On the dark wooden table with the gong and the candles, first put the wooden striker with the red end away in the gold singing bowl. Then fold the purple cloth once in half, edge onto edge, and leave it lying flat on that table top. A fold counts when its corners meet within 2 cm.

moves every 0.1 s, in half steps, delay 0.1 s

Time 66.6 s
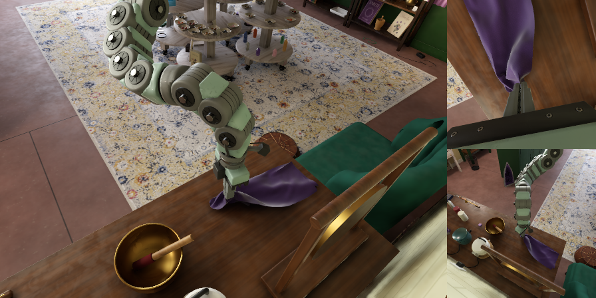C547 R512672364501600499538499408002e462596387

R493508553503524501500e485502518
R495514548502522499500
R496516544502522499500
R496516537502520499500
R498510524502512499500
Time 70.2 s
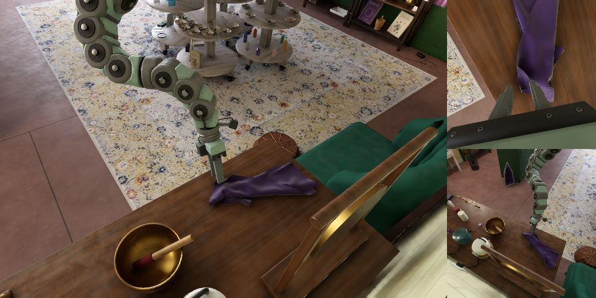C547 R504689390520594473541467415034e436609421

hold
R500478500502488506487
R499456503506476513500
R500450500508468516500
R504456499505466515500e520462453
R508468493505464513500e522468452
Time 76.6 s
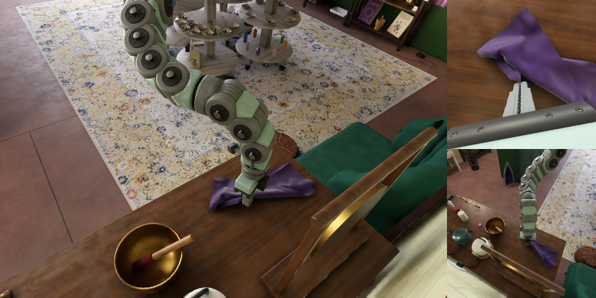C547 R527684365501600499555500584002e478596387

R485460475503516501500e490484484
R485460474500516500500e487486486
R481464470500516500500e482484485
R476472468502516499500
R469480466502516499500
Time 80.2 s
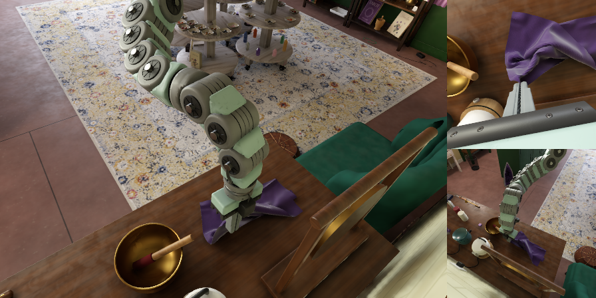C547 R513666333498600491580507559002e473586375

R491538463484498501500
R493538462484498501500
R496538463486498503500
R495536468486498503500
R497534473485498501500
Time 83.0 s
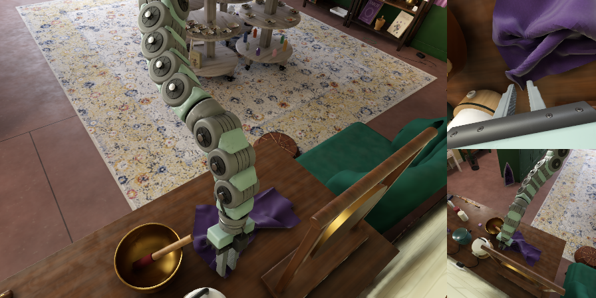C547 R511687316496595468579523557024e481598381

R498460539513526489500
R495478542513532489500
R494490544514536491500
R496492544513536489500
R496494544511536490500
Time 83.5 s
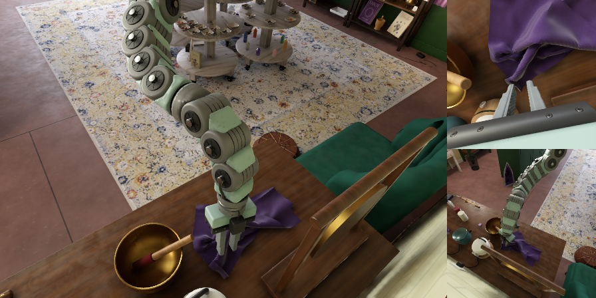C547 R511677326498597477592510538024e472594380

R491494543512536492500
R495494542512536492500
R488498540510538492500
R485502541508538493500
R483504542508538493500
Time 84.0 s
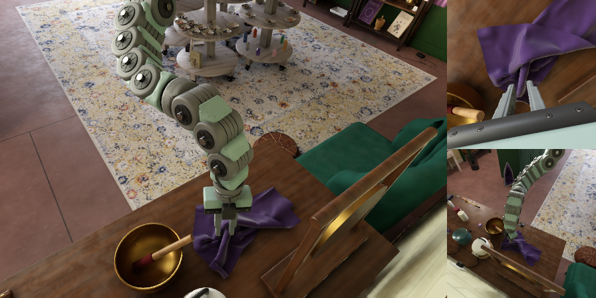C547 R509676337500599486600501507024e466595381

R479506543509538495500
R476508542509536495500
R471512539509538497500
R469514540508538497500
R469518540506536500500e471512520
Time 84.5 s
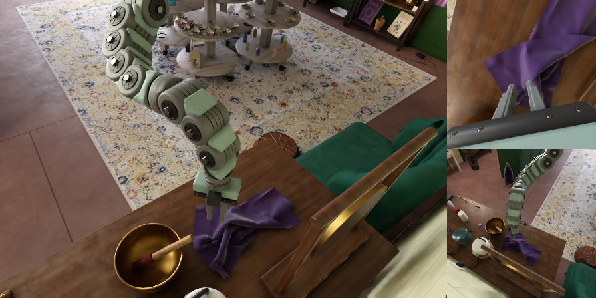C547 R503678348501600492596497472024e458598386

R466520541506536500500
R467518539506538500500
R467516539508538497500
R470516536506534500500
R469516534506530500500
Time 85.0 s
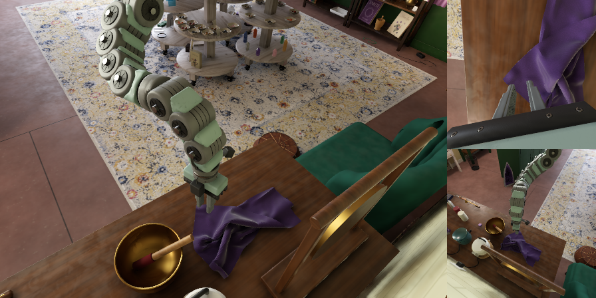C547 R494682359501600497581498441024e450602393

R482510523504518501500
hold
hold
R500500500500500500500
R500504500
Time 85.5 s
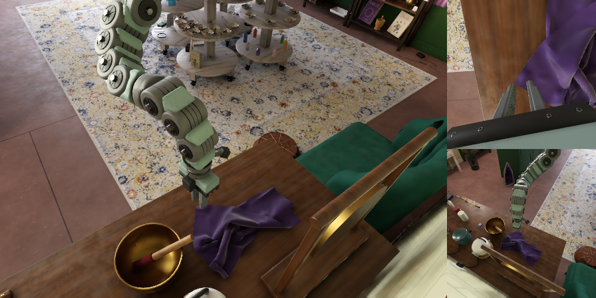C547 R490684364500600500572500430024e447605397

R502518499500498500500
R506534498500496500500
R504542499500496500500
R504538499
R504526501
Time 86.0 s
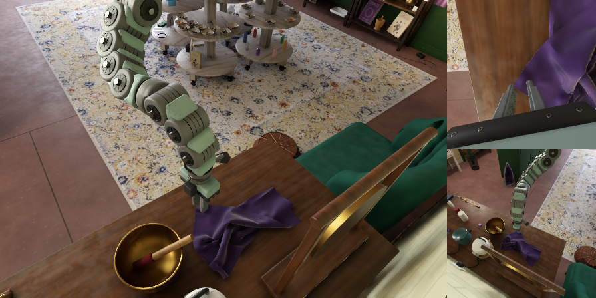C547 R491690363500600500573500432024e449607397

R500518500500498500500
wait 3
R500504500500500500490
R500504500500500500490
R498504501500500500490
hold
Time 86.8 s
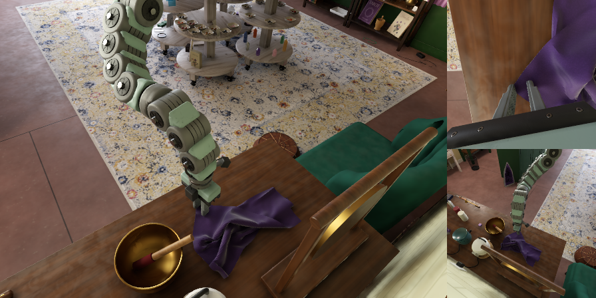C547 R492694363500600501574500433024e450609397

hold
R500504500500502500492
R500504500500502500493
R501504502500500500495
R499504503
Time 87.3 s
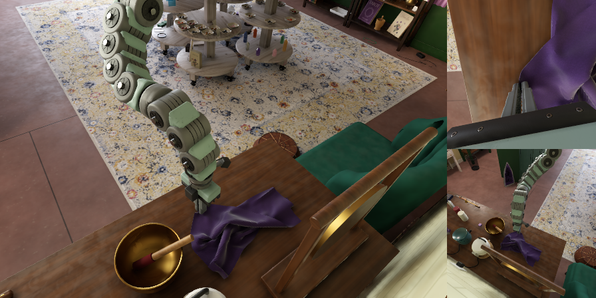C547 R492694363500600501574500432005e450609397

hold
hold
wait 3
R500494500500500500534
R500482500
R501476497
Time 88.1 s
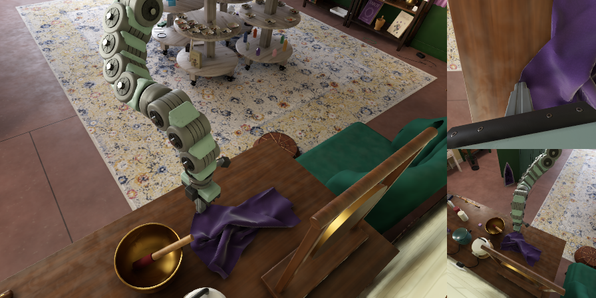C547 R492694363500600500574500433000e450609397

R501478497
R502486499500500500500
hold
hold
hold
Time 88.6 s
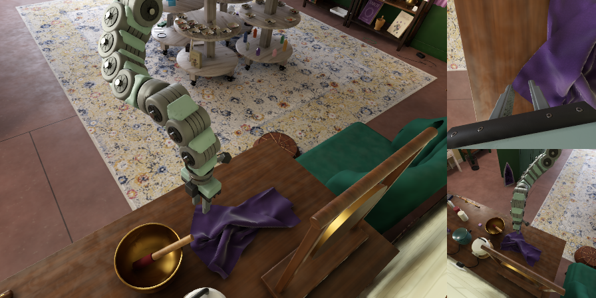C547 R492689363500600500574500432034e449607397

hold
hold
R503514497
R506528494
R505528496
R500518500
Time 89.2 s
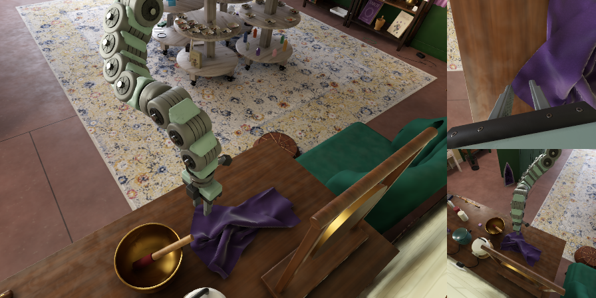C547 R493692362500600500574500433034e451608396

R500508500
hold
hold
R500504500500500500490
R500504500500500500490
R500504500499500498490
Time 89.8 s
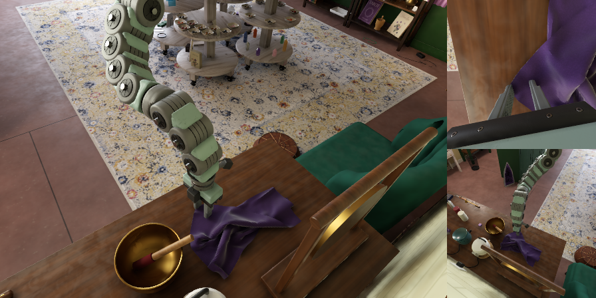C547 R493694362500600501574501433034e452609396

hold
R498504501500500500490
R500504500498500501490
R500504500498500501490
R498504501500500500493
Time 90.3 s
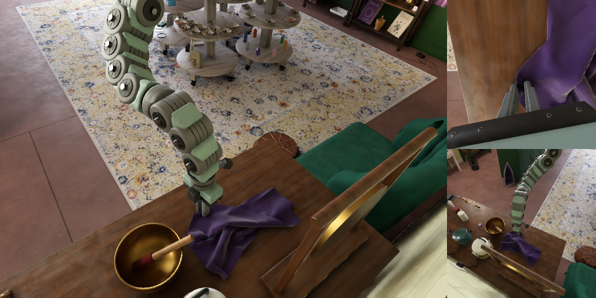C547 R493694362500600500574500433011e452609397

R498504501500500500495
hold
hold
R498506501
hold
hold
R498504501
hold
hold
R498506501
hold
hold
R498504501
hold
hold
R498506501
hold
hold
R498504501
hold
hold
R498506501
hold
hold
R498504501
hold
hold
R498506501
hold
hold
R498504501
hold
hold
R498506501
hold
hold
R498504501
hold
hold
R498506501
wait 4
R478494503499488498500
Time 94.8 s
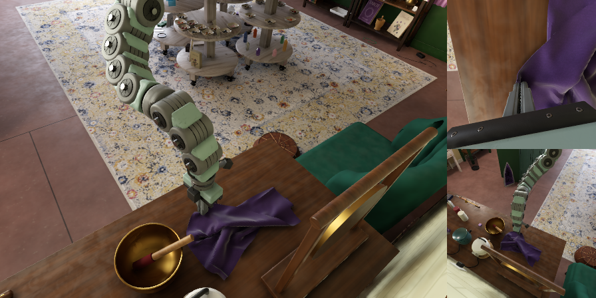C547 R493694362500600500574500433002e452609397

R456484509499474498500
R439484512500466500500
R439492512500464500500
R434496510500462500500
R434498512502462499500
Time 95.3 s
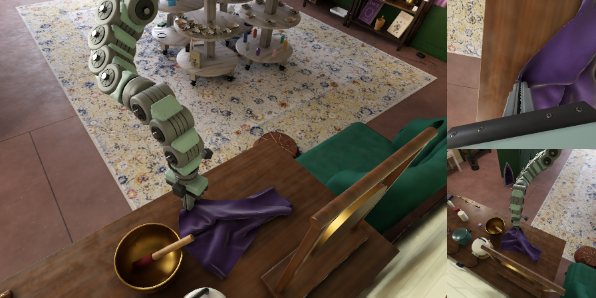C547 R481691364500600499589499454002e441606399

R438502511502466499500
R445508506501470502500
R455512505501478502500
R465512503500484500500
R480508505
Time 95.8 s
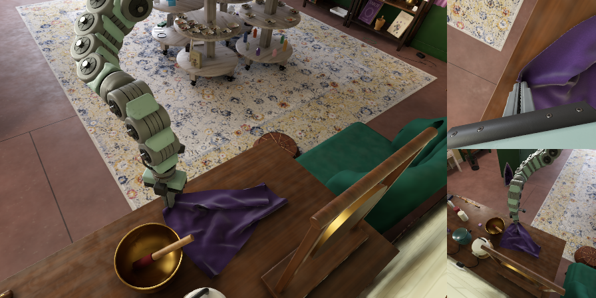C547 R466693366500600500598500479002e428601402

R492504503500496500500
hold
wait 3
R500498500500500500532
hold
R500496500
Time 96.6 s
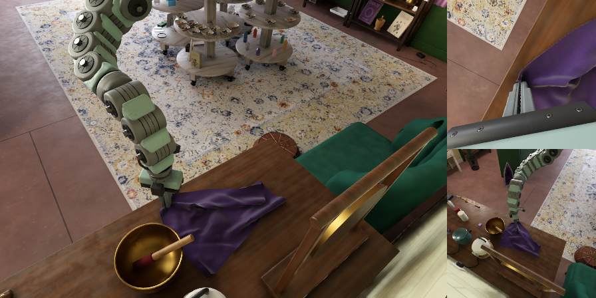C547 R465693367501600500598499482002e426601403

hold
R500496500
R500494500
R503474501500494500500
R510452503500488500500e501486502
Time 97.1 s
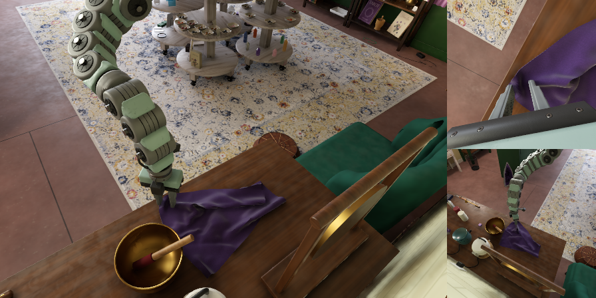C547 R465692367501600500598499482034e426601403

R527444505501478502500
R546448510501470502500
R560464513500464500500
R568480519502462499500
R573490522502462499500
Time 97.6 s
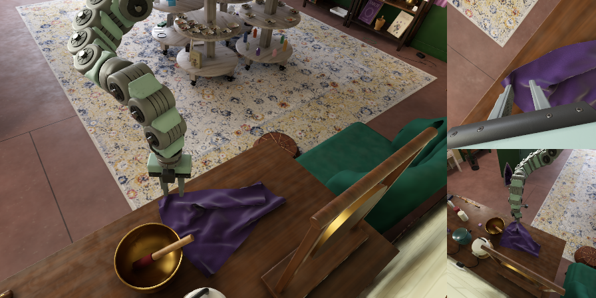C547 R473680369500600499600500503034e429596401

R572490520500462500500
R570490518500462500500
R570490518500462500500e551494476
R570494520502462499500e552488472
R573496522502462499500e557492476
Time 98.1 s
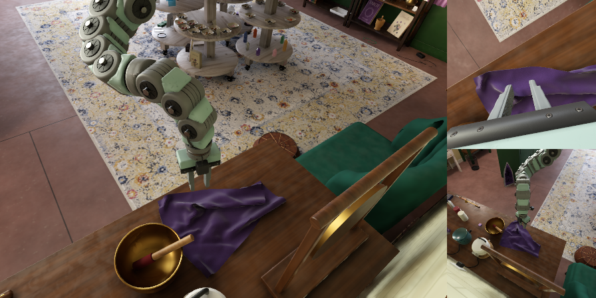C547 R492677374500600499593500538034e442596397

R577498520500462500500
R581500521500462500500
R583502520500462500500
R583504520500462500500
R583506520500462500500
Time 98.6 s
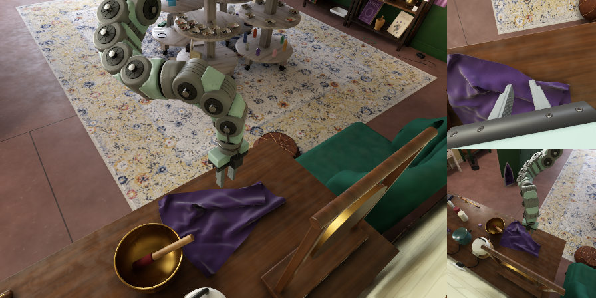C547 R512677379500600500574500567034e460596392

R580508519499462498500
R571508516499468498500
R560504513498474501500
R537500509498484501500
hold
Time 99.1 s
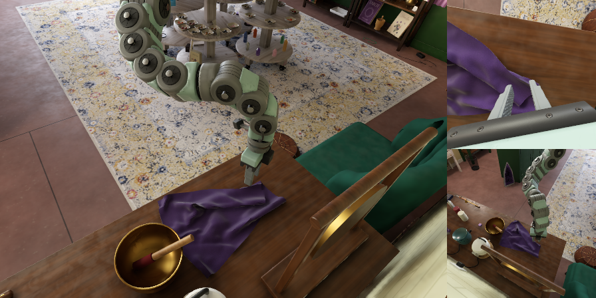C547 R532679384500600500550500587034e479598393

hold
hold
R502504495499516498500
R505508490499532498500e504502499
R507508489500538500500
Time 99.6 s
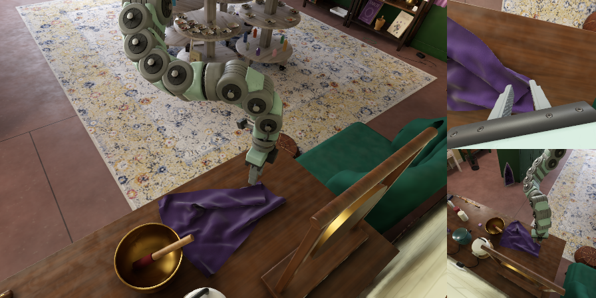C547 R534679384500600500551500586034e480598394

R509508489500538500500
R509508490499538498500
R508508491499538498500
R507508489500538500500
R508508487500538500500
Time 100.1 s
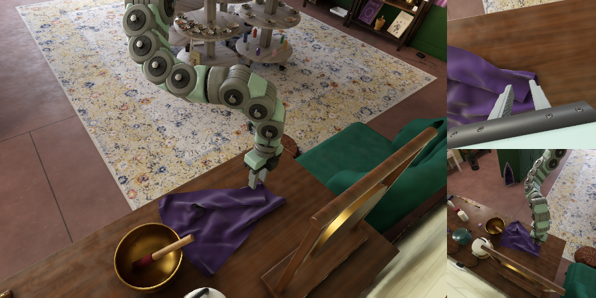C547 R535682381500600500578500563034e483600394

R509508489500538500500
R508508491499538498500
R509508490499536498500
R507508489500536500500
R509508490500538500500
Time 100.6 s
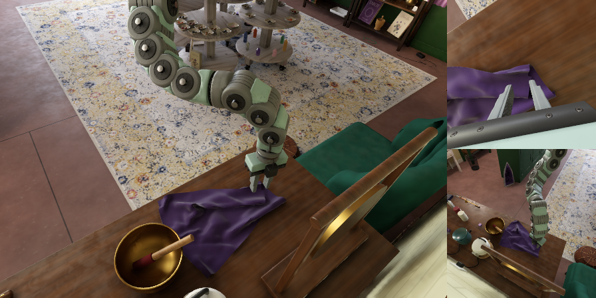C547 R537684378500600500595500533034e486602395

R505508490500538500500
R505508490499538498500
R507508489497534499500e506500498
R504506494500522500500
R501500497500508500500
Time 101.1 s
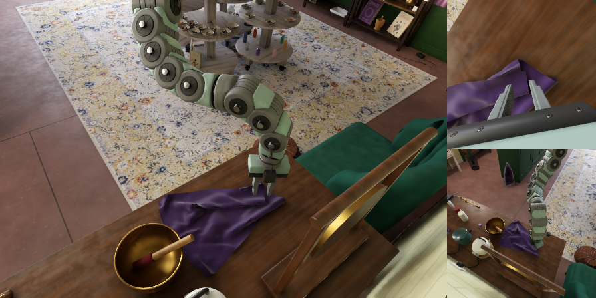C547 R539686376501600500600499499034e488603395

hold
hold
R500514500
R501528502
R501530504
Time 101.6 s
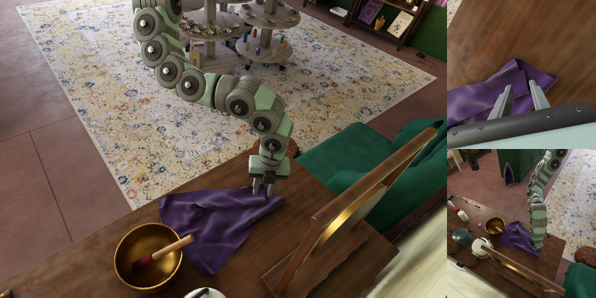C547 R539687375501600500600499495034e489604395

R500522500498498501500
R499516498
R500510500500500500500
R501504502
R501502502
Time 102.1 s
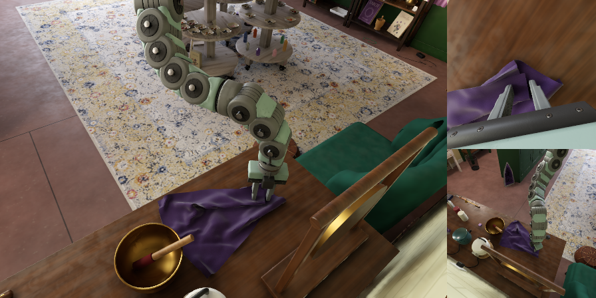C547 R539693375500600500600500496034e490606397

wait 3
R500500500500500500490
R500500500500500500490
R500500500500500500490
hold
R500500500500500500490
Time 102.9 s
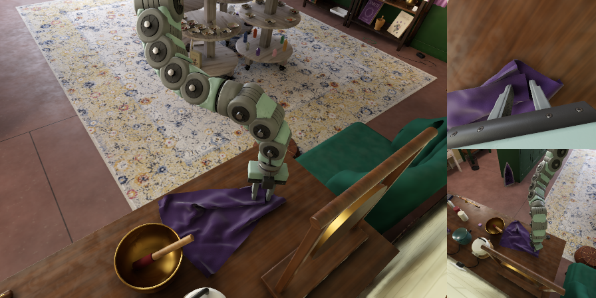C547 R539693376500600500600500496032e490606397

R500498500500500500490
R500500500500500500490
R500500500500500500493
R500500500500500500494
hold
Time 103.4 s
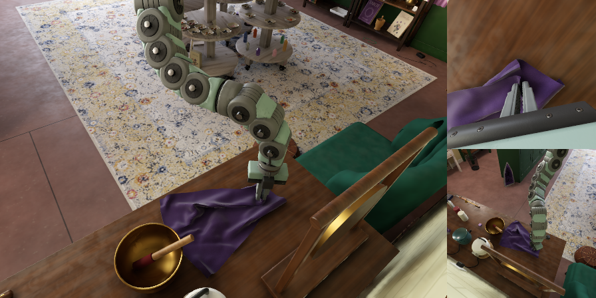C547 R539693376500600500600500496007e490606397

hold
hold
hold
R500500500500500500490
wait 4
R499478511500496500500
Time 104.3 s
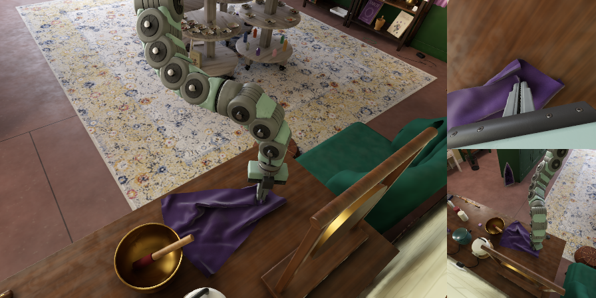C547 R539693376500600500600500496002e490606397

R498458524500490500500
R492454539500484500500
R486464553503482501500
R480480566503478501500
R478490573503476501500
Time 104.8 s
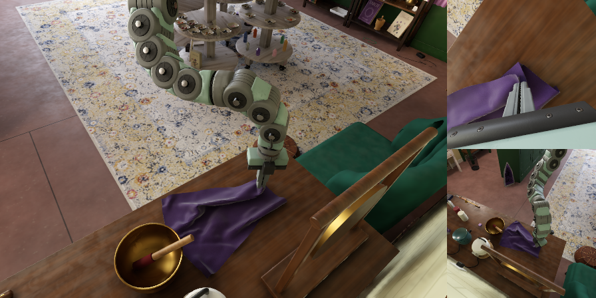C547 R538684383501600499600499506002e485604399

R478496577503476501500
R477502575503476501500e475506525
R482508572503476501500e480506522
R482516565501476502500e483510525
R484522558500478500500e485512524
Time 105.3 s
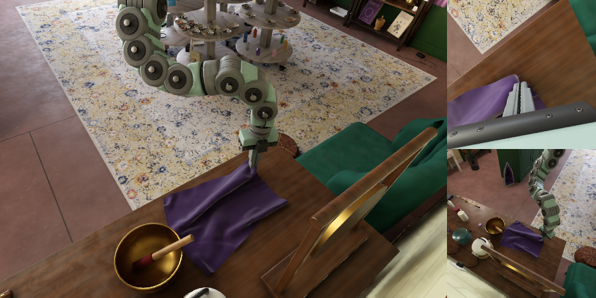C547 R533683402500600500596500527002e478606406

R490526550502480499500
R491528543502482499500
R491528541500484500500
R492526532500486500500
R495520523500490500500
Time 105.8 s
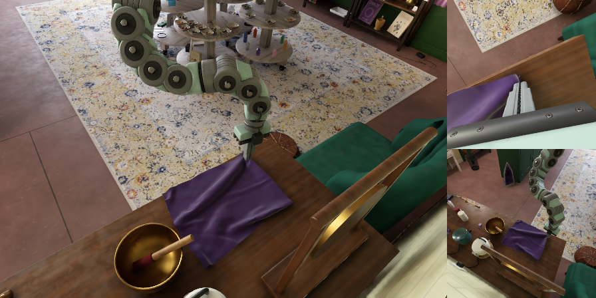C547 R530690415500600500590500544002e476609412

R500510513
hold
R502500499
hold
hold
hold
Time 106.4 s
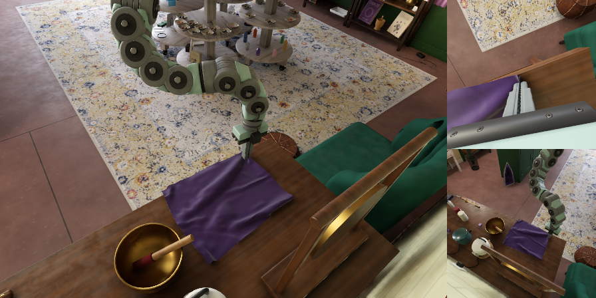C547 R529693419500600500588500548002e475611413

R500498500500500500532
hold
R500496500
R500496500
R500496500
R502494499
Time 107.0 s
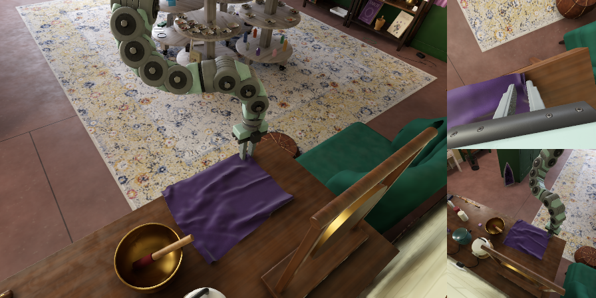C547 R529692419500600500588500548027e475611413

R502474495500508500500
R505452490500516500500
R512450479500526500500e512480485
R522458471501534502500e524474471
R526472464501536502500e530474464
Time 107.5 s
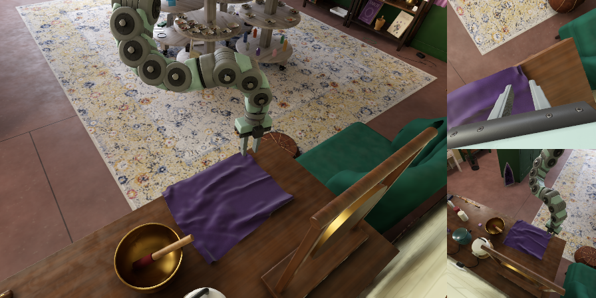C547 R532683416501600500594499535034e476608412

R527484461501538502500e529478469
R531490460500538500500e530478471
R531492460500538500500e529480473
R528494459500536500500e527488480
R533494459500536500500e530494488
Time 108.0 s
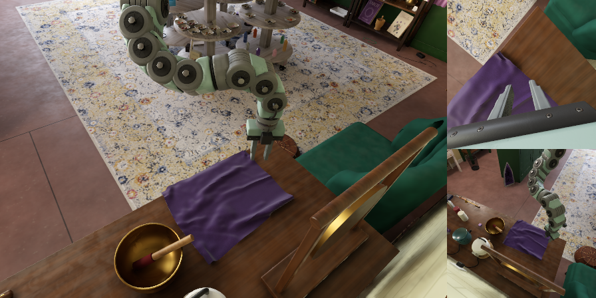C547 R539679405500600500600500501034e484602404

R533496459499538498500e529496492
R531496460499538498500
R528500459498536501500
R530502458498536501500
R531502462497536499500
